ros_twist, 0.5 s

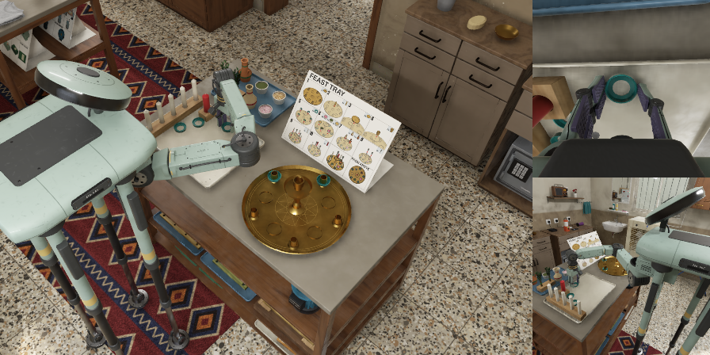R 701 82 823, 0 0 -100, -3 -100 0, 53. Base. Camera -315 -1086 2377, 46 43 -78, 69 -73 1

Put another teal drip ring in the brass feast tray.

twist: {linear: {x: 0.000, y: 0.000, z: 0.004}, angular: {x: 0.00, y: 0.00, z: 0.00}}
gripper: {position: 0.041}
cmd_vel: {linear: {x: 0.000, y: 0.000}, angular: {z: 0.000}}
